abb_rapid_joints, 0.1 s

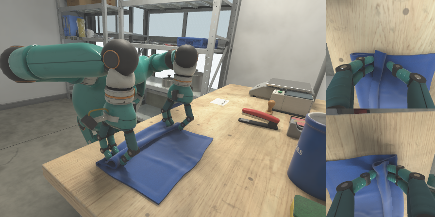R joints 106 89 -66 83 -80 100 21, 536 -431 924, -5 0 -100, -100 0 5, 22, tips 0 -18 143, 12 21 145, -12 21 145. L joints 137 2 -82 29 -73 97 57, 536 -171 925, -5 0 -100, 100 0 -5, 28, tips 0 22 144, 12 -23 146, -12 -23 146. Torso joints 358. Camera 830 -675 1191, -54 77 -34, 80 59 7
T_ROB_R: MoveAbsJ [106.3,88.8,-66.0,82.5,-80.0,100.0,20.5], vmax, fine, tool0;
T_ROB_R: g_MoveTo 22.2;
T_ROB_R: Set_thumb [0.0,-18.1,142.9];
T_ROB_R: Set_index [11.5,21.2,145.2];
T_ROB_R: Set_middle [-11.5,21.3,145.2];
T_ROB_L: MoveAbsJ [136.6,2.1,-81.5,28.7,-72.5,96.5,56.5], vmax, fine, tool0;
T_ROB_L: g_MoveTo 27.9;
T_ROB_L: Set_thumb [0.0,21.9,144.0];
T_ROB_L: Set_index [11.5,-23.0,145.7];
T_ROB_L: Set_middle [-11.5,-23.3,145.9];
Set_torso [358.5];

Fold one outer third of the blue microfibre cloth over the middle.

T_ROB_R: MoveAbsJ [106.1,89.2,-65.9,83.3,-79.8,99.9,20.8], vmax, fine, tool0;
T_ROB_R: g_MoveTo 9.8;
T_ROB_R: Set_thumb [0.0,-7.1,139.9];
T_ROB_R: Set_index [11.5,11.2,143.2];
T_ROB_R: Set_middle [-11.5,12.3,143.2];
T_ROB_L: MoveAbsJ [136.5,2.5,-81.5,29.8,-72.6,96.3,57.3], vmax, fine, tool0;
T_ROB_L: g_MoveTo 21.4;
T_ROB_L: Set_thumb [0.0,15.9,143.0];
T_ROB_L: Set_index [11.5,-18.0,144.7];
T_ROB_L: Set_middle [-11.5,-17.3,144.9];
